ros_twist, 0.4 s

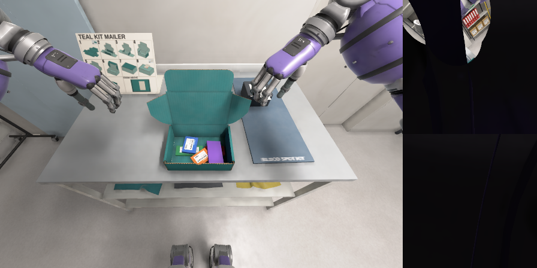R 447 -188 1090, 1 1 -100, -43 90 1, 47, tips 15 16 124, 22 77 125, 4 77 125, -12 78 121. L 423 266 1078, 2 -4 -100, 10 99 -3, 47, tips 15 -16 124, 21 -78 125, 4 -78 125, -12 -78 122. Base. Head 0 54. Camera 139 0 1350, 58 0 -81, 0 -100 0

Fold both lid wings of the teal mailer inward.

right_twist: {linear: {x: 0.047, y: 0.019, z: -0.013}, angular: {x: 0.20, y: -0.15, z: 0.46}}
right_gripper: {position: 0.046}
right_thumb: {thumb_x: 0.000, thumb_y: 0.000, thumb_z: 0.000}
right_index: {index_x: 0.000, index_y: 0.000, index_z: 0.000}
right_middle: {middle_x: 0.000, middle_y: 0.000, middle_z: 0.000}
right_ring: {ring_x: 0.000, ring_y: 0.000, ring_z: 0.000}
left_twist: {linear: {x: 0.044, y: -0.115, z: 0.029}, angular: {x: 0.08, y: 0.02, z: -0.67}}
left_gripper: {position: 0.047}
left_thumb: {thumb_x: 0.000, thumb_y: 0.000, thumb_z: 0.000}
left_index: {index_x: 0.000, index_y: 0.000, index_z: 0.000}
left_middle: {middle_x: 0.000, middle_y: 0.000, middle_z: 0.000}
left_ring: {ring_x: 0.000, ring_y: 0.000, ring_z: 0.000}
cmd_vel: {linear: {x: 0.000, y: 0.000}, angular: {z: 0.000}}
head: {pan: 0.00, tilt: 0.00}
